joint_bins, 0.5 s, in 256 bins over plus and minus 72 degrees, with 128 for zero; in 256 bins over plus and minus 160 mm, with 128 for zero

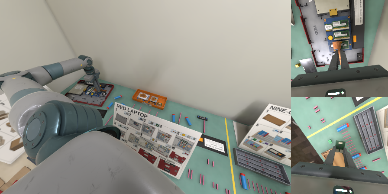R joints 99 78 -119 131 -102 74 -18, 403 -412 94, 0 -1 -100, 95 -31 0, 32. L joints 122 105 -131 89 -98 81 106, 319 765 63, -1 -1 -100, 88 48 -1, 9. Torso joints 736. Base. Head 40 49. Camera 112 52 658, 50 43 -75, 64 -76 0

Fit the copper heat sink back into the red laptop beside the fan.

128 128 128 128 128 128 128 1 119 121 128 124 134 119 127 0 128 128 128 128 128 128
